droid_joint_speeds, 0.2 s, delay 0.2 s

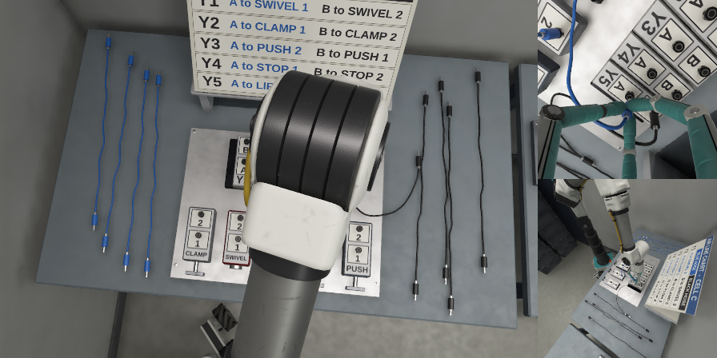R joints -39 140 -48 105 -3 16 160, 287 -639 100, -9 -15 -98, 82 -57 1, 6, tips 0 -8 198, 9 1 198, -8 8 199. Torso joints 448. Base. Camera 148 -366 1083, 19 -15 -97, -64 -77 -1

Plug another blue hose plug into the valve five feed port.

[-0.02, 0.00, 0.01, -0.03, 0.01, 0.04, -0.01, 1.00, 0.000, -0.008, 0.004, 0.010, 0.006, 0.005, -0.012, 0.004, 0.005, 0.000, 0.000, 0.000, 0.00]
